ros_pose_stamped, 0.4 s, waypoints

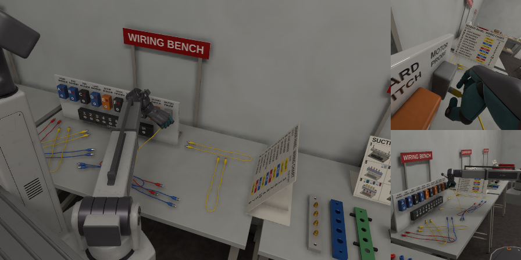R 688 337 166, 35 11 -93, 30 -96 0, 9, tips 18 27 104, 17 68 106, 7 35 83, -9 31 77, -18 32 67. Base. Camera -271 -493 1047, 68 45 -58, 59 -81 6
pose: {position: {x: 0.6880, y: 0.3365, z: 0.1658}, orientation: {x: -0.972, y: -0.147, z: -0.182, w: 0.027}}
gripper: {position: 0.0094}
thumb: {thumb_x: 0.0177, thumb_y: 0.0273, thumb_z: 0.1043}
index: {index_x: 0.0174, index_y: 0.0681, index_z: 0.1055}
middle: {middle_x: 0.0068, middle_y: 0.0352, middle_z: 0.0831}
ring: {ring_x: -0.0085, ring_y: 0.0311, ring_z: 0.0774}
little: {little_x: -0.0178, little_y: 0.0320, little_z: 0.0675}
base: {forward: 0.0000, left: 0.0000, turn_left: 0.000}

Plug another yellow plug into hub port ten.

pose: {position: {x: 0.6513, y: 0.3177, z: 0.2004}, orientation: {x: -0.970, y: -0.181, z: -0.158, w: 0.041}}
gripper: {position: 0.0096}
thumb: {thumb_x: 0.0178, thumb_y: 0.0274, thumb_z: 0.1042}
index: {index_x: 0.0175, index_y: 0.0677, index_z: 0.1054}
middle: {middle_x: 0.0060, middle_y: 0.0365, middle_z: 0.0866}
ring: {ring_x: -0.0085, ring_y: 0.0313, ring_z: 0.0777}
little: {little_x: -0.0178, little_y: 0.0327, little_z: 0.0708}
base: {forward: 0.0001, left: 0.0000, turn_left: 0.000}
